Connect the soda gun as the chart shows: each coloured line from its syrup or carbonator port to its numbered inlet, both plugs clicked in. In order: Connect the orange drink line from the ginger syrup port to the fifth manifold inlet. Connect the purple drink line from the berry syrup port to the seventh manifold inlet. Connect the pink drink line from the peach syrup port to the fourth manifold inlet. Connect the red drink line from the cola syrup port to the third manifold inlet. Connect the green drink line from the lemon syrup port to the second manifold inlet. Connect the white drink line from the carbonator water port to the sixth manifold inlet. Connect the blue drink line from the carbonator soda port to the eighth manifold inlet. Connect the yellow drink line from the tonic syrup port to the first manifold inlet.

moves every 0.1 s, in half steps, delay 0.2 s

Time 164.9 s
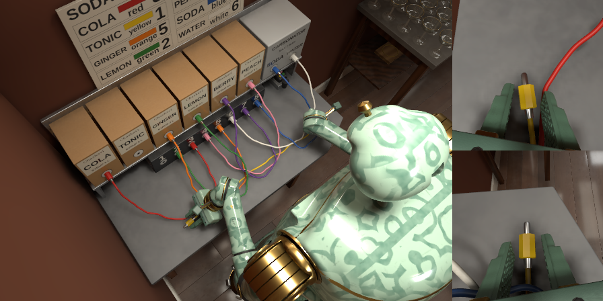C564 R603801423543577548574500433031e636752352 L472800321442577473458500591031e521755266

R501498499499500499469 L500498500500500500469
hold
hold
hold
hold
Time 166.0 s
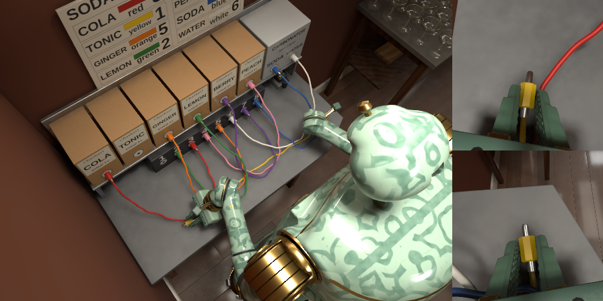C564 R603801423543577548574500433031e636752352 L472801322442577473458500591018e521755266

R497500497
R494498492
R494498492500500500474
hold
hold
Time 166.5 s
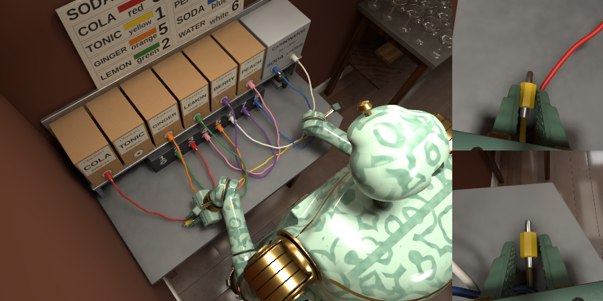C564 R602801422543577548574500433018e635752352 L472801322442577473458500591018e521755266

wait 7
R500486500 L503478500
R500468497500498500500e503502497 L507454498
R508452483500494500500e516500485 L526442480500508500500
R518446465499492499500e530498467 L542438460499518501500
R530450449500488497500 L547430454499526501500
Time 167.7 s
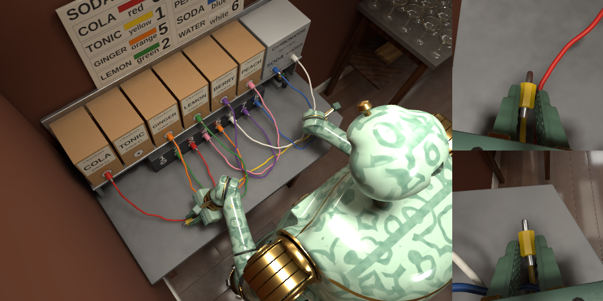C564 R602798422542577548574500433017e635753351 L473796322442577474459500591018e523755266

R537454442501482499500 L542426465499532501500e511492434
R530446449501476499500 L521422500499536501500e490496469
R514436464500474500500 L499422534499536501500e476502508
R485432489499472499500 L487436550500536500500
R461432505500472497500 L484454550500538500500
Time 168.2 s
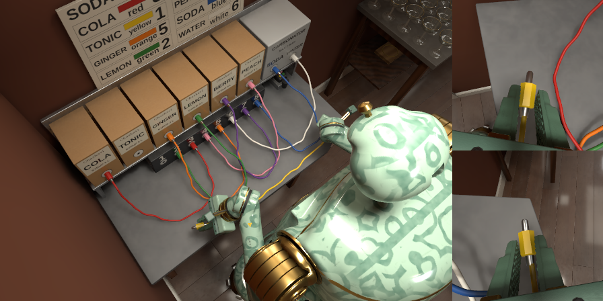C564 R608784409535577554584501445017e649750341 L483777314437577489483500599018e527754251

R438440506501470499500e469512526 L484466548500538500500
R423452498500470500500e459514528 L485470543500538500500
R417466490500472500500e451514521 L488474543500538500500
R415476480500474500500e451512515 L489478544500538500500
R415482474500474500500e451510512 L488482543500538500500
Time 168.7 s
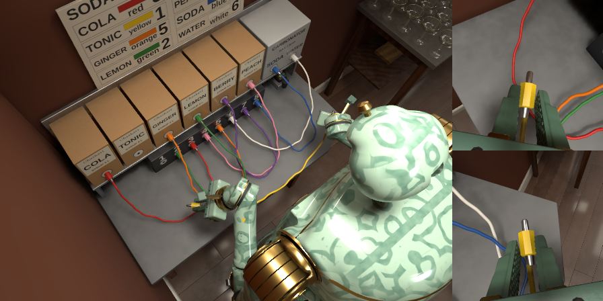C564 R597768408520577561595500469017e646751344 L479764327437577511517500598018e516754256

R415486472499476501500e451510510 L489484542501538499500
R415490472499476501500 L489484542501538499500
R415492472500476500500 L488484543501538499500e428474499
R415490472501476501500 L489484542501538499500
R414490470500476503500 L489484539500538500500
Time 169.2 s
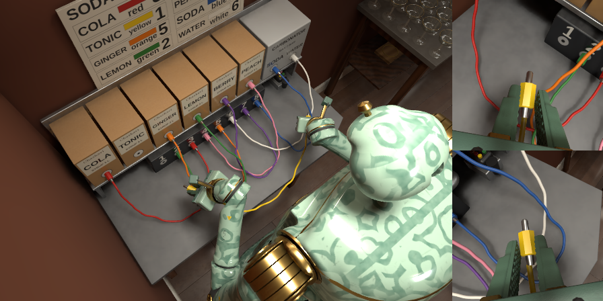C564 R573763402505577564600499492017e632754347 L476759339445577532551500586018e500750257

R415490469499476501500e448500512 L488484540500538500500
R422490470499476501500e454498515 L486484539501536499500
R450492481500484500500e472498510 L490490526501524499500
hold
hold
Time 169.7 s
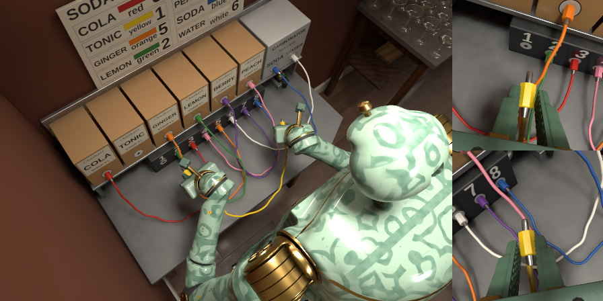C564 R551761394491577564599500514017e618754350 L473755350459577549577500563018e483743258

hold
L500498500
hold
Le514510502
R501500499 Le540526507
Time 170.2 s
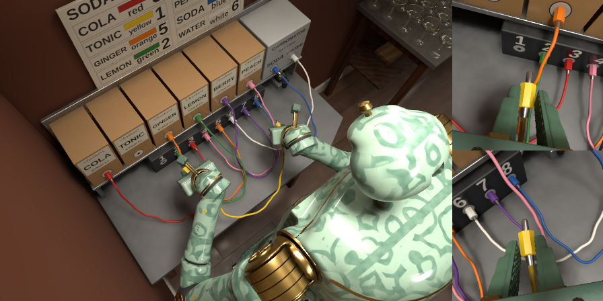C564 R549760393489576564599500517017e617754350 L472755351461577551580500560018e482741258

L503500500e563538511
Le573538515
Le576534520
Le570528521
hold
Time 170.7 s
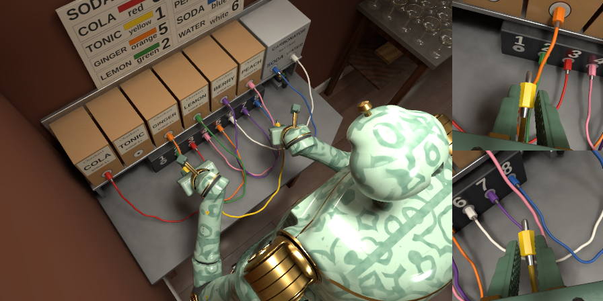C564 R549760393489577563599500517017e617754350 L472755352462577551580499560018e493748260

hold
hold
R470496489500492500500 L497494516500514500500
R442494480500484500500 L492488533500528500500
R441492482499484501500 L490490532500528500500
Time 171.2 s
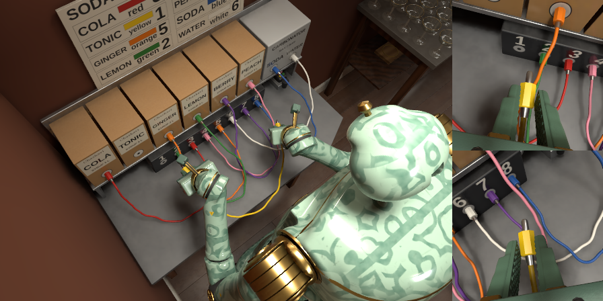C564 R549760393489577563599500517017e617754350 L472755351461577551580500561018e502751263

R458494486499488501500e475494513 L494492522500522500500
R480496493 L501494511
hold
hold
hold
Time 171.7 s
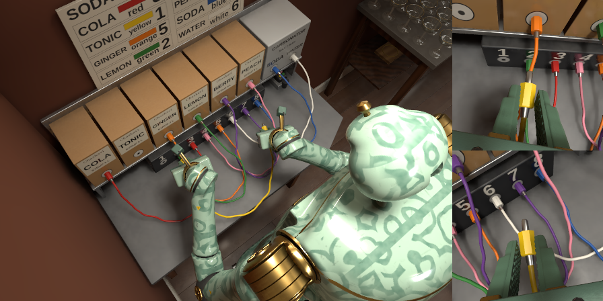C564 R537759389483577562596500527017e609753352 L471753358472577557590500544018e494748265

hold
hold
B500500501
B500501510
B500503526
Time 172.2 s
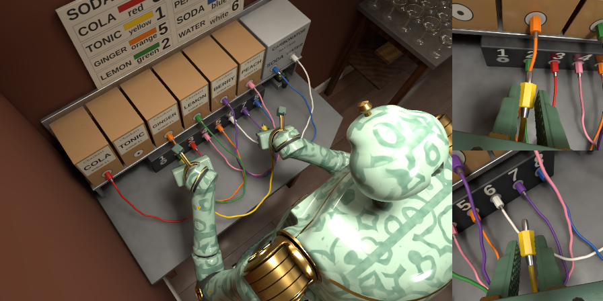C564 R537759389482577562596500527017e609753352 L471753358472577558590500544018e494749265

B500505542
B500507555
B499507564
B499507567
R501498499 B500508565
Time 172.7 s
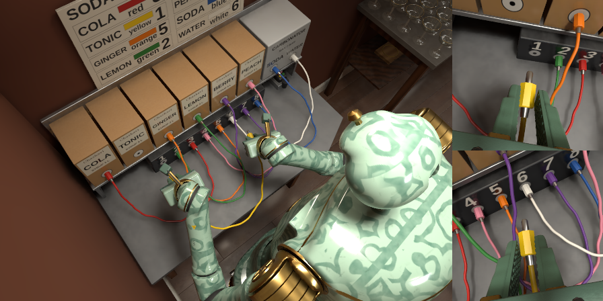C564 R522759381474577559591500541017e601753354 L461753341464577553583500556018e496749254

B500507559
B499505547
B500504532
L503498500500500500500 B500502514
hold
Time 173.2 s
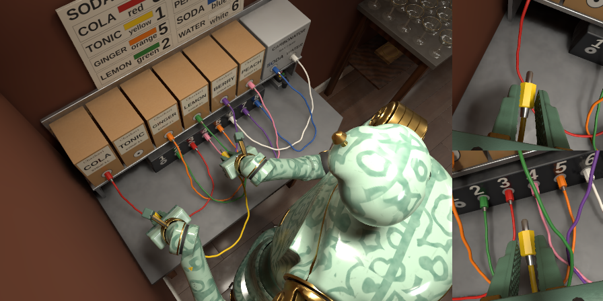C564 R503759364462577552581500559017e585753355 L452753313454577544569500572018e505748234

hold
L501498501
hold
hold
R484504488497500503500
R463510472496500504500
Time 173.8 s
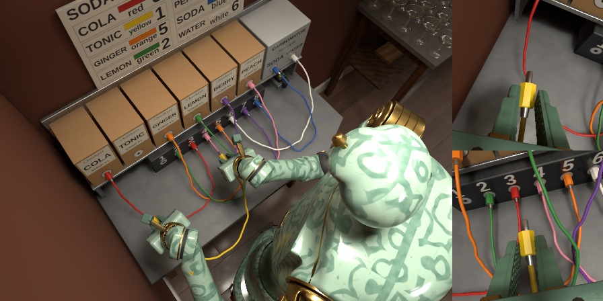C564 R502759363461577551580500560017e583753355 L451753311453577544568500573018e506748232

R438516458495500509500
R420520449492500512500e443482497
R413526453491498510500e439478504
R412534463489498512500e442476510
R417548479491498513500e449474521
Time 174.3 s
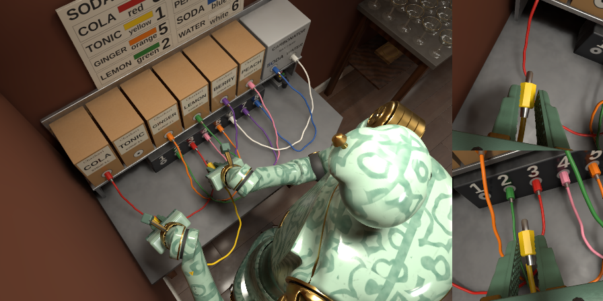C564 R489762355458576549580507559017e574750353 L451753311453577544568500573018e506748232

R422560494492498512500e455474526
R430568515492498509500e459474530
R435572527493498507500e460472529
R445570540e466472526
R455562543497498503500e470474518
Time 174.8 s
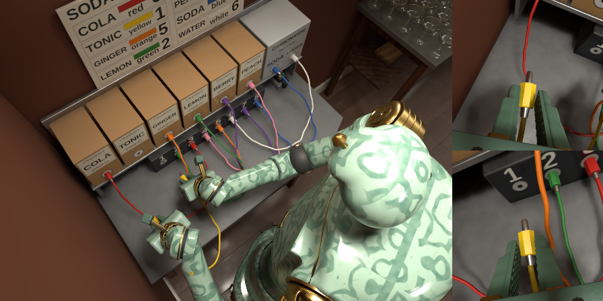C564 R467777352451575544579518558017e560743357 L451753311453577544568500573018e506749232

R468548538e475480513
R476534530
R488518516
hold
hold
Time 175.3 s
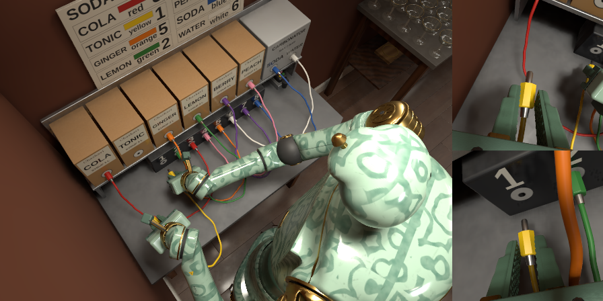C564 R456792362449575542578520559017e552737361 L451753311453577544568500573018e506749232

hold
hold
R495496512500498500500
R488492525500494500500
R486492528
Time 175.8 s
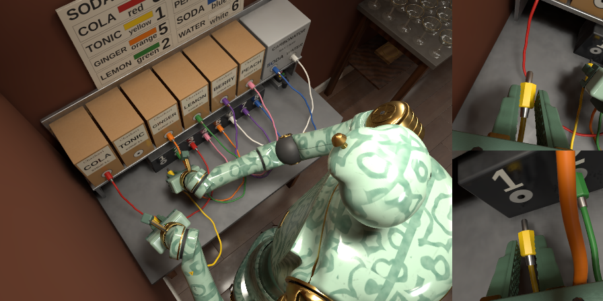C564 R456792362449575542578521559017e551737361 L451753311453577544568500573018e506749232

R486494525
R487494520499498501500
R490496518
R495498512
hold
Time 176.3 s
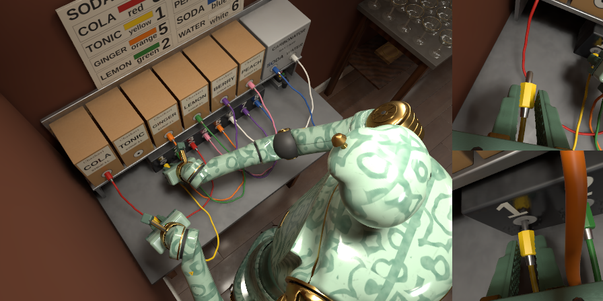C564 R452791369447575540576521561017e549734364 L451753311453577544568500573018e506749232

R496498504
hold
hold
hold
R496498507
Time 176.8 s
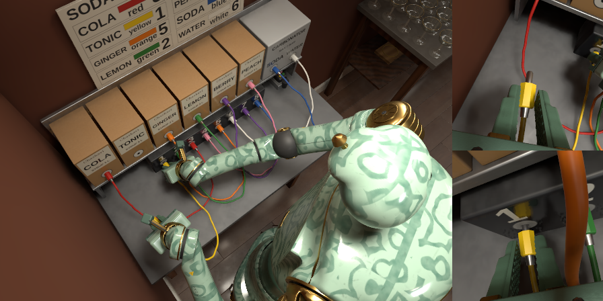C564 R451791370447575540576521561017e549733365 L451753311453577544568500573018e506749232

R491498513
R488498516
R487498518
R484498521
R484498521
hold
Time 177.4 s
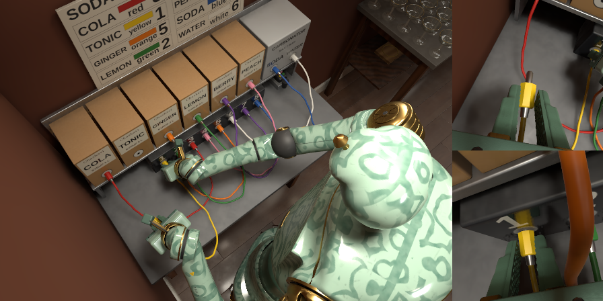C564 R450791371447576539576521561017e547732365 L452753311453577544568500573018e506749232

hold
R495498506
R501498499
R501498496
hold
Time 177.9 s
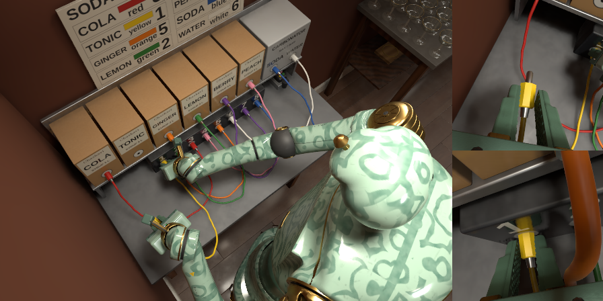C564 R450791372448576539576521561017e547732365 L452753311453577544568500573018e506749232

hold
R499498501
R496498504500498500515
R496500504500498500513
R497500503
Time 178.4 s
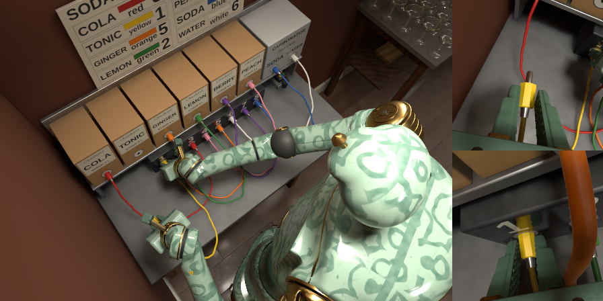C564 R450791372447575540576521561017e547732365 L451753311453577544568500573018e506749232

hold
R503496500
R514484491e511506512
R525468482
R537452471
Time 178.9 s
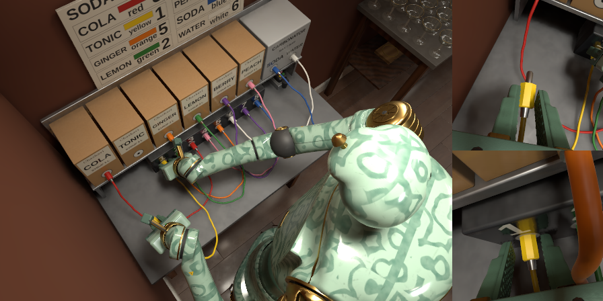C564 R449791372447575540576521562030e547732365 L451753311453577544568500573018e506749232

R546440467 L500500503
R555434463501502499500 L498498520500502500500
R563432463503502497500e539530492 L494498543500506500500
R577440475505502494500e545532492 L488500570500508500500
R589450489508502491500e550534486 L485502589500510500500
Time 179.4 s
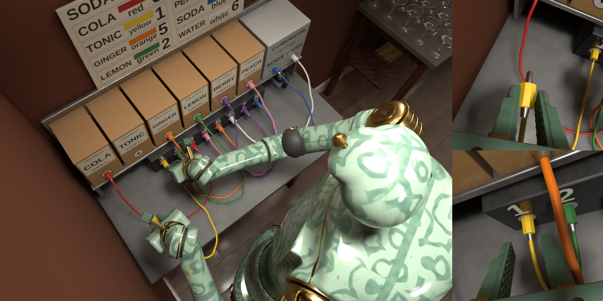C564 R459777365447575540576521562030e557739367 L451753313454577544569500573018e505748234

R598456499508504488500e556534480 L484500601501512501500
R602462506509504487500e557532476 L485500603501512501500
R603466512511504485500e558530472 L484506599501512501500
R597472515512506487500e555526469 L482514592501512501500
R577478513511506488500e544518472 L479526583501510501500
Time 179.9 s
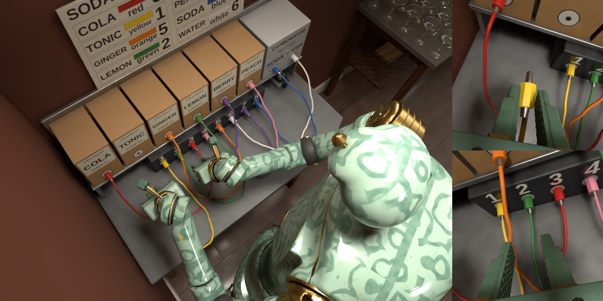C564 R483764362453576545578512562030e571747364 L447754336458577548575500566018e498745252

R554486511508504491500 L479536570
R529492507 L481536553503504500500
L488528535
L492516517
R501500499 L499504504500500500500
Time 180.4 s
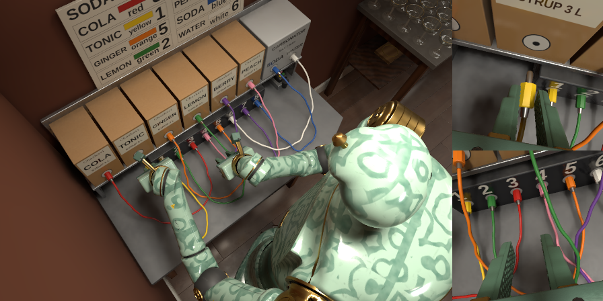C564 R501759365460576551580501560030e582752359 L442761357461577551580500560018e493739266

hold
hold
L500498500
hold
hold
R500498497 L500498500
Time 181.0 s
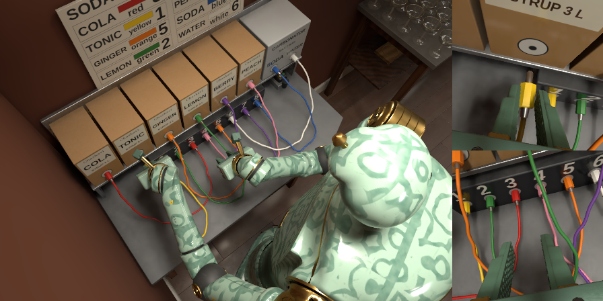C564 R501759365461576552580500560030e582752359 L441763359462577552580500560018e493738267

hold
hold
hold
L489494509500504500500
L478488521500508500500
L476490527
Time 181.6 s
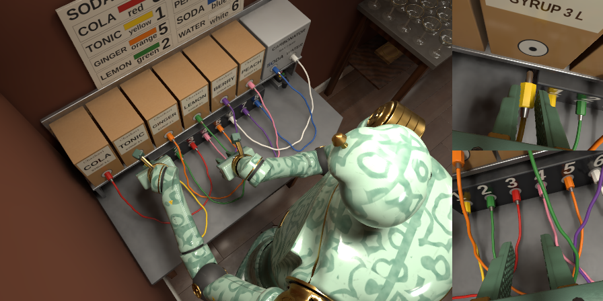C564 R501759364461576552580500560030e581752358 L440763359462577552580500560018e492738268

L480496525500502500500
L484498521
L485496519
L485498519
L486498522
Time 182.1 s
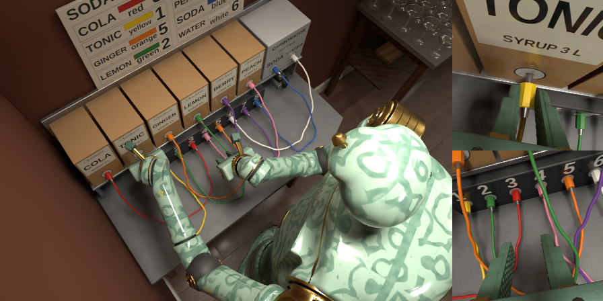C564 R501759364461576552580500560030e581752358 L435762365464577553582500557018e488732273

L488498519
L492498512
L499498501
L505498494
L507498493503502503500
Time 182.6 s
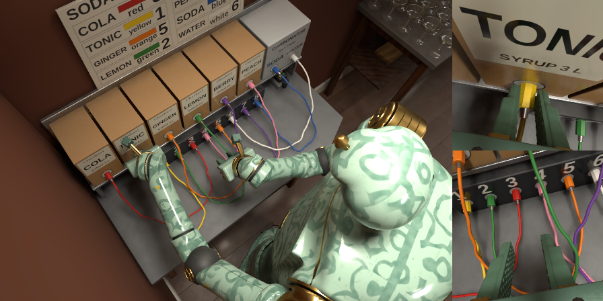C564 R501758364461576552580500560030e581752358 L433762368464578552582500557018e487729277

L508498494
hold
hold
L503498500
L500498503499500499515
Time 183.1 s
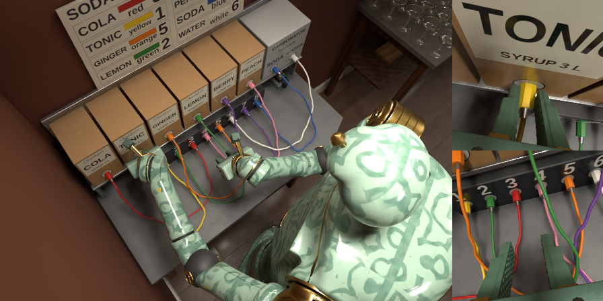C564 R501759365461576552580500560030e581752358 L433762367463576553583500556018e488731275

L500498503500500500512
L500500503
hold
L503496497
L509482487
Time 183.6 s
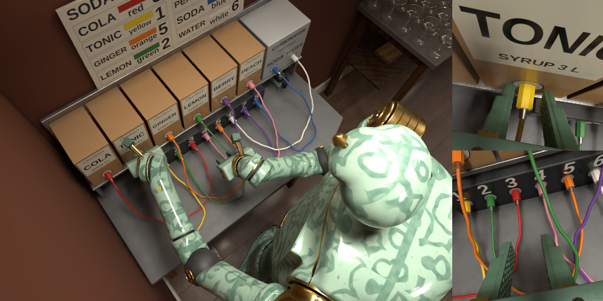C564 R501759364461576552580501560030e581752358 L433762368463576553583500556030e488730276

L516470477
L529462459
L540458444
L542464430499498499500
L538474416499494499500
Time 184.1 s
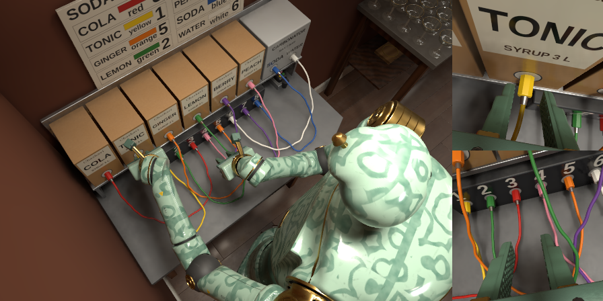C564 R501759364461576551580501560030e581752358 L437756363463576553583500556030e489734271

L532486411499490499500
L526494402499488499500
L522500398500486500500
L520506397500484500500
L518510397499484499500
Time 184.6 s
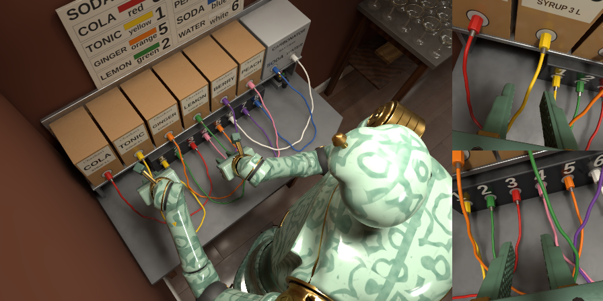C564 R501759364461576551580501560030e581752358 L446750341460576551579500561030e495743255

L515510406499484499500
L510510426499488499500
L507508444497490500500e515502454
L504504469
hold
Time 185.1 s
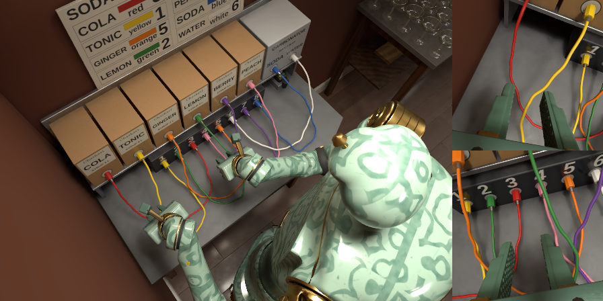C564 R501759364461576552580501560030e581752358 L450752316454576546570500571030e504748236

L500500500
hold
hold
hold
L501500499
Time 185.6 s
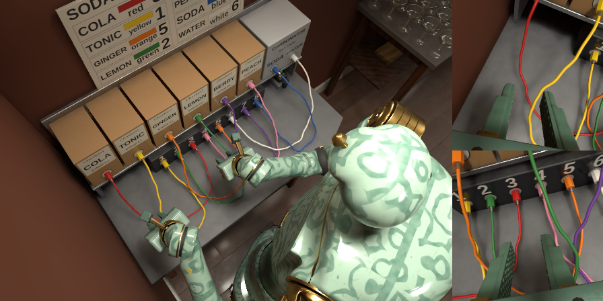C564 R501759364461576552580500560030e581752358 L451752312453577544568501573030e504748233

hold
hold
hold
hold
hold
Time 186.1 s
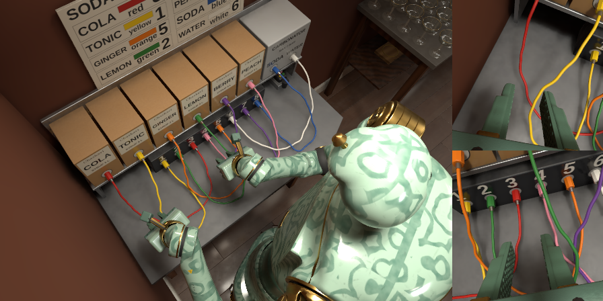C564 R501759364461576552580500560030e581752358 L451752312453577544568501573030e505748233

hold
hold
hold
hold
hold
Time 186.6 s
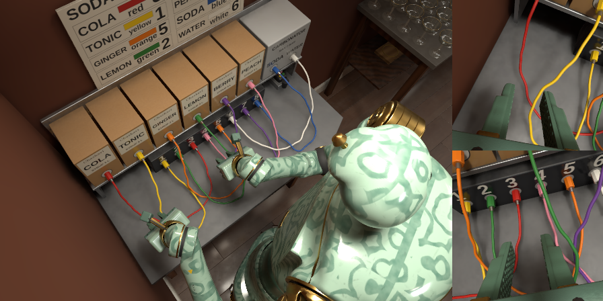C564 R501759364461576552580500560030e581752358 L451752312453577544568501573030e505748233

done
